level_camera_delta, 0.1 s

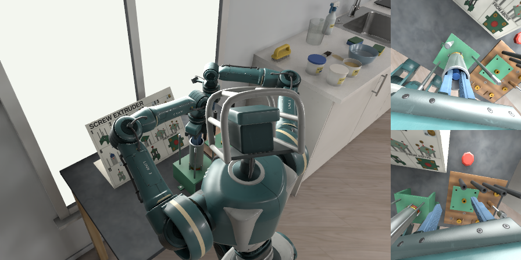R 77 886 1077, -1 100 1, 46 0 89, 70. L 24 874 872, 0 100 0, 46 0 89, 17. Base. Camera 1090, 1 68 73, 100 -2 0

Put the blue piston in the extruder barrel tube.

R500500500 L500500500500500500515 B500500500
